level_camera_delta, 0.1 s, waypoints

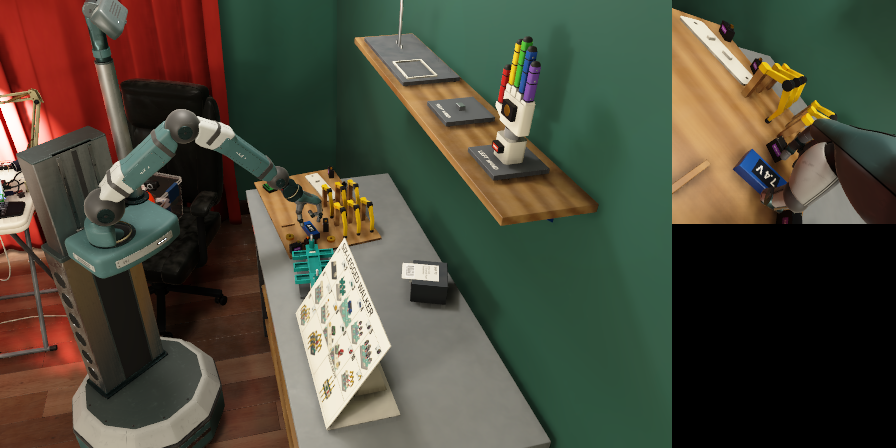R -86 1194 1694, 3 100 -6, 90 0 44, 30, tips 15 15 125, 15 77 125, 6 44 75. Base. Camera 1258, 0 58 81, 100 0 0

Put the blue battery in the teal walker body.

R499527501500499500499t500501499i500500500m500500500 B500500500
